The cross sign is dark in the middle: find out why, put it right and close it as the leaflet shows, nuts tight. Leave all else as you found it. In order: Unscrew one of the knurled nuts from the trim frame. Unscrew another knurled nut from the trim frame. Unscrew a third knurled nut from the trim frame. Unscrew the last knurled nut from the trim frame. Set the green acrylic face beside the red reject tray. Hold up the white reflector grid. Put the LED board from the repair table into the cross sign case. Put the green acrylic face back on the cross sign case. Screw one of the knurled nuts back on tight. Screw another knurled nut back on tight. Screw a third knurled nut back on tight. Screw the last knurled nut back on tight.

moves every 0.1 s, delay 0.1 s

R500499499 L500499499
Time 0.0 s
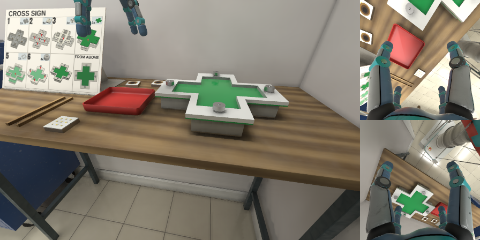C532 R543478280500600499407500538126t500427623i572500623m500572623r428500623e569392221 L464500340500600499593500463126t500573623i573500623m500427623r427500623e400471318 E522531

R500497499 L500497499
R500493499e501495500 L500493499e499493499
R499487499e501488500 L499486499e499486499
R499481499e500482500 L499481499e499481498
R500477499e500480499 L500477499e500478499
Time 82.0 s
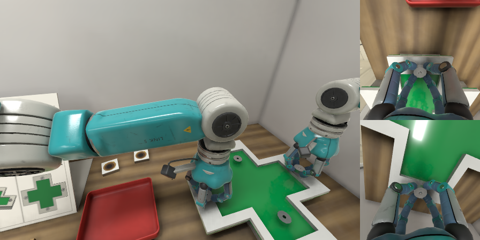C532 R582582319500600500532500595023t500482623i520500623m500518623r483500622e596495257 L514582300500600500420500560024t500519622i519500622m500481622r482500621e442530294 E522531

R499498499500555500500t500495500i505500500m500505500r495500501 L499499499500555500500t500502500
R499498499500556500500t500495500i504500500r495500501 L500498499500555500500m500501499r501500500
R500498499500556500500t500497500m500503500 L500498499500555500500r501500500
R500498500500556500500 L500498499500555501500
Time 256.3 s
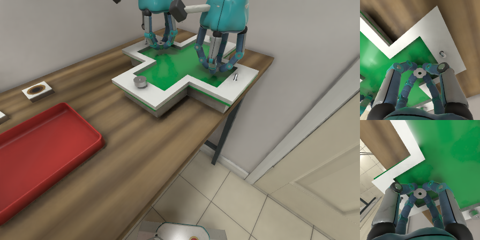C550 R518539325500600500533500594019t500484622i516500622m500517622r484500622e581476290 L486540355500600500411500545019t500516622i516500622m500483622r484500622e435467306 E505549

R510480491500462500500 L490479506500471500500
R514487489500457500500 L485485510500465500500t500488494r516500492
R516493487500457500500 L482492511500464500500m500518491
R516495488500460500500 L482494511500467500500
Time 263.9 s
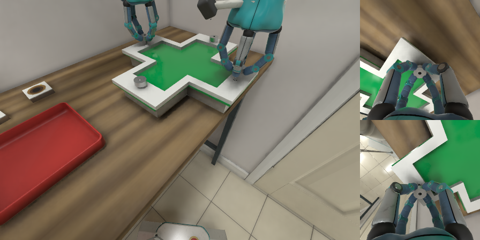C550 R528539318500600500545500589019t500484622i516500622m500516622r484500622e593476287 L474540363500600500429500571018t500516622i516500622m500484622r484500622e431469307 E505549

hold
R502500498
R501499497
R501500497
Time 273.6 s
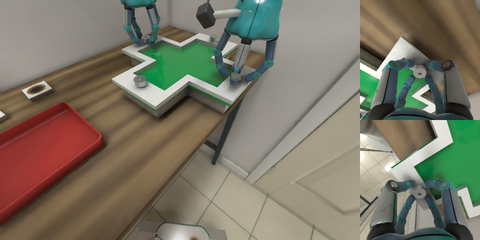C550 R528542317500600500524500597036t500475623i524500623m500525623r476500623e593475287 L475542363500600500414500552036t500525623i525500623m500475623r475500623e432470306 E505549

R500499500501468500500 L500498500500468500500
R499499499500488500500 L500499499500488500500
hold
hold
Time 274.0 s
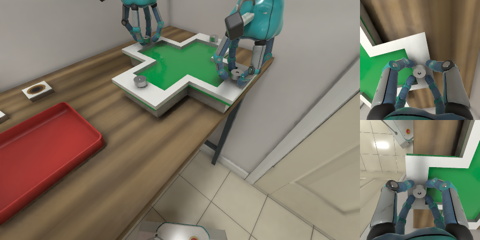C550 R528542317500600500485500599036t500475623i524500623m500525623r476500623e593474287 L475542363500600500401500515036t500525623i525500623m500475623r475500623e432470306 E505549

Rt500504500i495500500m500495500r505500500 Lt500496500i496500500m500503500r503500500
R500499499500501500500t500505500 L500498499500501500500t500495500m500509500r504500500
Rt500505500i494500500m500494500r506500500 Lt500495500i496500500m500506500r504500500
R500499499500501500500t500505500i494500500m500494500r506500500 L500499499500501500500t500495500i495500500m500504500r504500500
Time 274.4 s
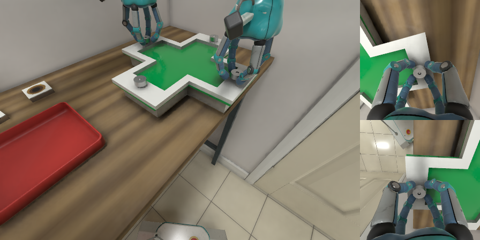C550 R528542317500600500486500599027t500480623i520500623m500520623r480500623e593474287 L475542363500600500401500516026t500520623i521500623m500481623r478500623e432470306 E505549

Rt500502499i496500498m500496498r504500498 Lt500495500m500503500r504500500
R500498499500505500500t500506498i491500496m500491496r509500496 L500499499501505500500i496500500m500499500r504500500
R500498499500524500500t500509495i488500493m500488493r514500492 L500498499501524500500t500498499i497500499m500503499r503500499
R500498499500544500500r513500493 L500498499500544500500t500494496i490500495m500511495r509500495
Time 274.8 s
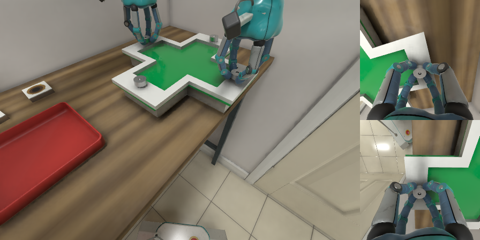C550 R528542317500600500501500600020t500483623i516500622m500516622r483500623e593475287 L475542363500600500405500531022t500517623i518500623m500481623r482500623e432470306 E505549

R500498499500553500500i489500495r513500494 L500498499500553500500t500489494i483500491m500518491r516500492
R500498499500555500500m500489495 L500498499501555500500t500492496i488500494m500513494r511500495
R500497499500555500500 L499497499501555500500
R500497499500555500500e500509498 L499497499500555500500
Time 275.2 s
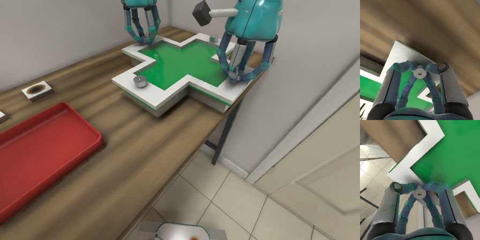C550 R528542317500600500572500569020t500483622i516500622m500516622r483500622e593477287 L475542362500600500456500590019t500516622i516500622m500483622r483500622e431471306 E505549

R499498499500556500500 L500498499500556500500
R499498499500556500500 L500498499501556500500
R499497499500555501500 L499497499501555500500
R499498499500555501500t500508496i488500494m500487494r515500493 L499497499500555500500
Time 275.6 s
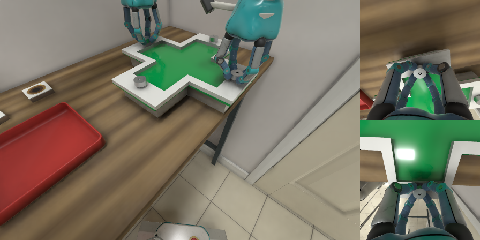C550 R528542317500600500600500494020t500483622i516500622m500516622r483500623e593481286 L475542363500600500535500594019t500516622i516500622m500483622r483500622e431471306 E505549

R499498499500556500500t500510495i486500492m500485492r517500491 L499498499500556500500
R499497499500556500500t500511494i484500491m500483491r518500490 L499498499500556500500
R499497499500555500500 L499497499501555500500t500491496m500513494r511500494
R499498499500555500500 L499497499501555500500t500490495i487500493m500514493r513500493
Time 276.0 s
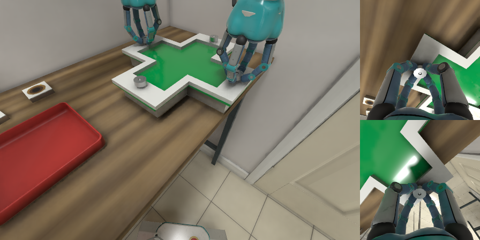C550 R528542317500600500564500423019t500484622i515500622m500516622r483500622e593484285 L475542362500600500593500538019t500516622i516500622m500483622r483500622e431472306 E505549

R499497499500555500500 L499497499500555500500t500489494i485500492m500516491r515500492
R499497499500556500500 L499497499500555500500t500488494i484500492m500517491r516500492
R499498499500556500500 L499497500500556500500i484500491
R499497499500555500500t500509496i487500493m500487493r515500492 L499497499500556500500t500490495i487500493m500514493r513500494
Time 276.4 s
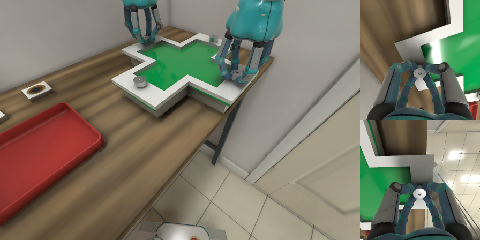C550 R528542317500600500487500401019t500484622i515500622m500516622r483500622e592488284 L475542362500600500591500458019t500516622i516500622m500484622r484500622e431472306 E505549

R499497499500555500500t500510495i485500492m500485492r517500491 L499497499501555500500t500489494i485500492m500516491r514500492
R499498500500555500500t500509495i487500493m500487493r515500492e496514496 L499497500501555500500t500488494i484500492m500517491r515500492
R500498500500556500500t500508497i489500495m500488495r513500494 L499497500500556500500
R500498500500556500500t500509495i487500493m500487493r515500492 L499497500500555500500i484500491
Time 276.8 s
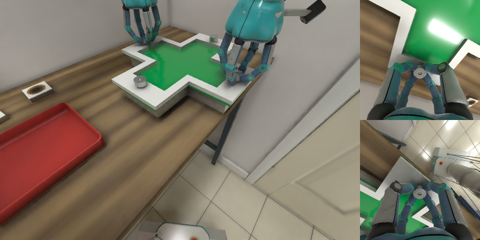C550 R528542317500600500419500442019t500483622i516500622m500516622r483500622e591493282 L475542363500600500531500405019t500516622i516500622m500484622r484500622e431473306 E505549

R500498500500556500500t500510495i485500492m500485492r517500491 L499497500500555500500
R500498499500552500500t500509496i486500493m500486493r515500493 L499497500500552500500
R500498499500533500500t500510495i485500492m500485492r517500492 L499497500500533500500
Rt500511494i484500491m500484491r518500490 L499497500501512500500
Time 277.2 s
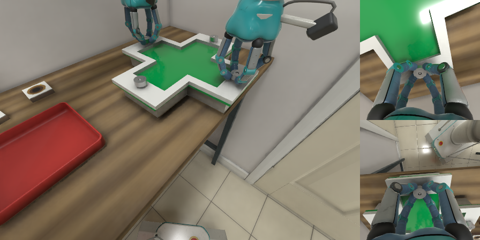C550 R527542317500600500400500507019t500483622i516500622m500516622r483500623e590498281 L475543363500600499464500407019t500516622i516500622m500484622r484500622e432473306 E505549

Rt500507497i490500495m500489495r512500494
hold
hold
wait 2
R501497500
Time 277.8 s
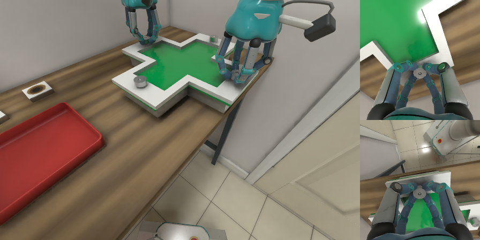C550 R528542317500600500400500508020t500483622i516500622m500516622r483500623e590498281 L475543363500600500462500408019t500516622i516500622m500484622r484500622e431473306 E505549

hold
Rt500508496i488500494m500488494r513500493
Rt500509495i486500493m500486493r515500492
Rt500511494i484500492m500484491r517500491
Rt500505497i492500496m500492496r509500496 Lt500494497i491501496m500509496r508501497
Rt500499500i500500501m500500501r500500501 L500497500500499500500t500499500i499500500m500501500r501500500
R500497500500487500500t500498500i502500500m500502500r498500500 L500497500500486500500t500502500i501500500m500499500r499500500
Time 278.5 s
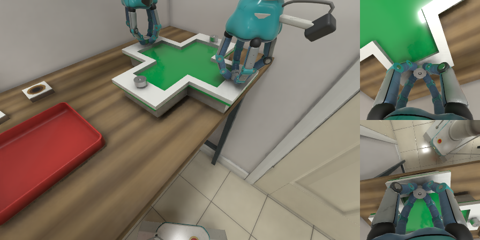C550 R528542317500600500400500508021t500483622i517500622m500517623r483500623e590498281 L475542363500600500462500407020t500517623i517500623m500483622r483500622e431473306 E505549

R500498500500466500500t500497501i503500500m500503500r497500500 L500498500500465500500t500503500i502500500m500497500r497500500
R500499499501451500500t500496500i503500499m500503499r496500499 L500498499500450500500t500503499i503500499m500496499r496500499
R500498499501445500500t500495500i505500500m500505500r495500500 L500498499500445500500t500505500i505500500m500495500r495500500
R500498499500444500500t500496500i505500500m500505500 L500498499500445500500t500505500i505500500m500495501r495500501
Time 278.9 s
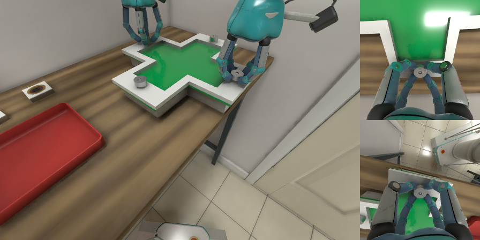C550 R528542317500600500415500447029t500478622i521500622m500521622r479500623e591493282 L475542363500600500525500403028t500521622i521500622m500480622r480500622e431472306 E505549

R499498499500444500500r497500501 L501499499500445500500
R499499499501445500500r498500500 L501499499500444500500
R500498499501445500500 L500498499500444500500m500498500
R500498499501444500500t500499501r499500500 L500498499500445500500r499500500
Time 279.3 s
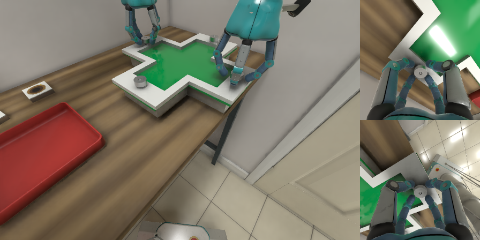C550 R528542317500600500481500402035t500476623i524500623m500524623r476500623e592488284 L475542363500600500588500453035t500525623i524500623m500476623r476500623e432472306 E505549

R500498499500444500500 L500498499500445500500m500499500
R500499499500444500500 L500499499500444500500
R500498500501445500500 L499499499500444500500
R500498499501445500500 L500499499500445500500
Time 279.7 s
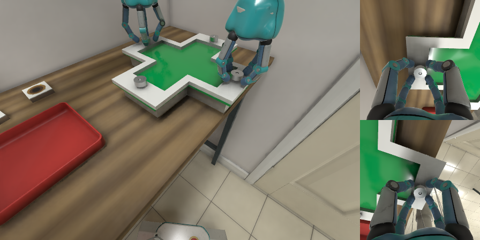C550 R528542317500600500559500419036t500475624i525500623m500524623r476500623e593484285 L475542363500600500595500532036t500525623i525500623m500475623r476500623e432472306 E505549

R500498499500445500500 L500498499500445500500
R499499499500445500500 L500498499500445500500
R500499499501444500500 L500498499500444500500
R500498499501444500500 L500499499500444500500
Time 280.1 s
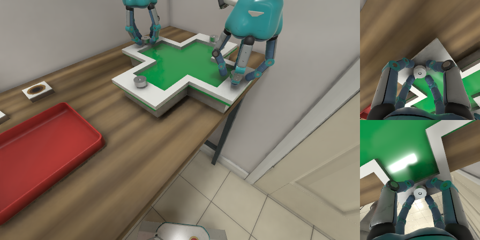C550 R528542317500600500599500488036t500475624i525500623m500524623r476500623e593480286 L475542363500600500541500591036t500525623i525500623m500475623r476500623e432472306 E505549

R500498499500444500500 L500498499500444500500
R499498500500445500500 L500498499500445500500
R500499500501445500500 L500498499500445500500e501495500
R500499499501444500500e499497501 L500499499500445500500
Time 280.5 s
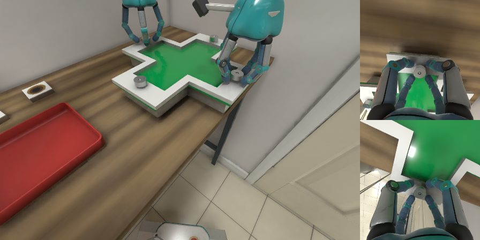C550 R528542317500600500576500565036t500475624i525500623m500524623r476500623e593477287 L475542363500600500461500592036t500525623i525500623m500475623r476500623e432471306 E505549

R500498499500444500500 L500498499500444500500
R500499499500444499500 L500499499500444500500
R500498500501445500500 L500498499500445500500
R500498499501457500500 L500498498500457500500
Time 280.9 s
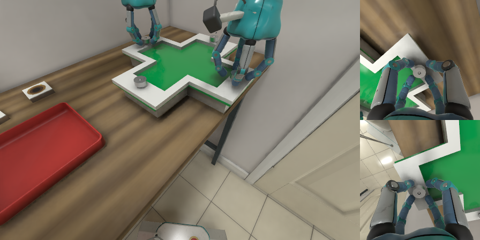C550 R528542317500600500504500600036t500475624i525500623m500524623r476500623e593475287 L475542363500600500406500534036t500525623i525500623m500475623r476500623e432470306 E505549

R500498499500479500500 L500498499500479500500
R499499499500494500500 L499499499500494500500
hold
hold
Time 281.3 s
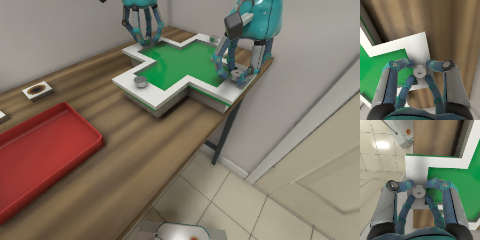C550 R528542317500600500485500599036t500475624i525500623m500524623r476500623e592475287 L475542363500600500401500516036t500525623i525500623m500475623r476500623e432470306 E505549

L500498499
Rt500505499i497500500m500497500r504500500 Lt500497500i497500500m500504500r504500500
Rt500506499i491500500m500496500r505500500 Lt500491500i496500500m500505500
R500498499500501500500t500506500i496500501r505500500 L500498499500501500500t500496500r504500500
Rt500504500i496500500m500496500r505500500 Lt500496500i496500500m500505500r504500500
R500499499500501500500t500504500i496500500m500496500r505500500 L500499499500501500500t500497500i496500500m500505500r504500500
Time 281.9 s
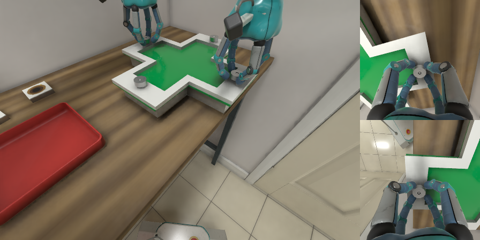C550 R528542317500600500486500599027t500481623i519500623m500521623r480500623e592475287 L475542363500600500401500517026t500519623i521500623m500480623r479500623e432470306 E505549

R500499499500501500500t500499500m500496501r501500500 L500499499500501500500i496500500r504500500
R500499499500505500500t500503499i497500499m500498499r504500498 L500499499500505500500t500499499i498500499m500503499r503500499
R500499499500523500500t500508496i491500495m500492495r512500494 L500499499500523500500t500494497i491500496m500510495r509500496
R500499499500543500500t500511495i488500493m500488493r515500492 L500499499500543500500t500489494i485500492m500517491r516500491
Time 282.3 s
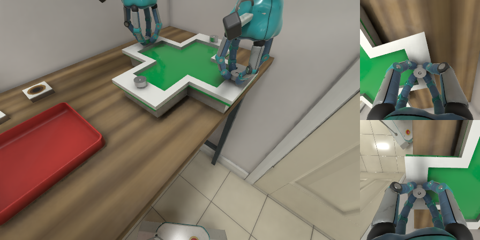C550 R528542317500600500493500600022t500482623i517500623m500517623r481500623e593475287 L475542363500600500403500524021t500518623i518500623m500482623r483500623e432470306 E505549

R500498500500553500500m500489495r514500494 L500498499500553500500t500488494i483500491m500519490r517500491
R500498500500555500500m500490496 L500498499500555500500m500518490
R500498499500555500500i489500495 L500498499501555500500
R500498499500555500500 L500498500501555500500
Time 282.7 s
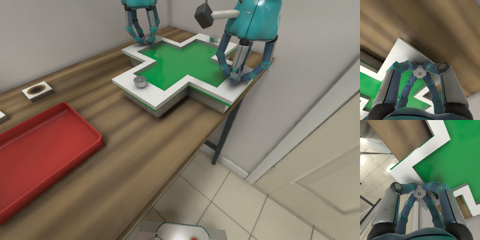C550 R528542317500600500565500576020t500483623i516500622m500516622r483500623e593477287 L475543363500600500447500585019t500516622i517500622m500484622r484500622e432471306 E505549

R499498499500555500500 L499498500500555500500
R499498499500555501500 L499497500500555500500
R499498499500555501500 L499497500500555500500
R499498499500555500500t500510495i487500493m500488494r515500492 L499498500501555500500
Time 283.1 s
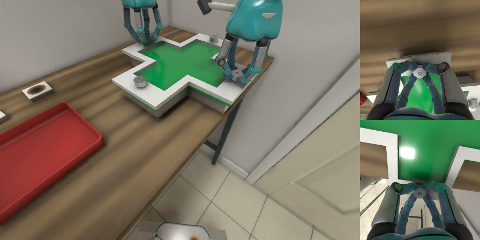C550 R528542317500600500600500506020t500484622i516500622m500517622r483500623e593480286 L475543363500600500525500597018t500516622i516500622m500484622r484500622e432471306 E505549

R499498499500555500500t500511495i485500492m500486493r517500491 L499498500501555499500
R499498499500555500500t500512494i483500491m500484492r519500490 L499497500500555499500
R499498499500555500500e499512497 L500497500500555500500
R499498499500555500500r518500490 L500498500501555500500
